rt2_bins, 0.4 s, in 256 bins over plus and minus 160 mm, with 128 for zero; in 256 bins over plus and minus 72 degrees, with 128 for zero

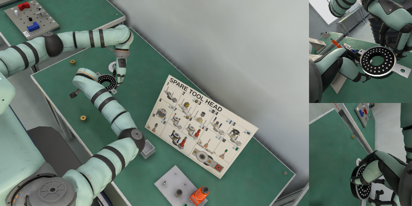R 395 191 185, 29 -11 -95, 35 94 0, 27, tips 13 12 104, 13 67 105, 5 37 63. L 479 158 188, -27 10 -96, 36 93 0, 27, tips 12 -12 104, 13 -66 105, 5 -36 62. Base. Camera 89 -429 1080, 42 36 -83, 75 -65 10

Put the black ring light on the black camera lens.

0 133 125 126 128 129 128 217 128 129 128 128 128 128 128 128 128 134 125 126 128 129 128 219 129 127 128 129 129 128 128 128 128 129 127 128
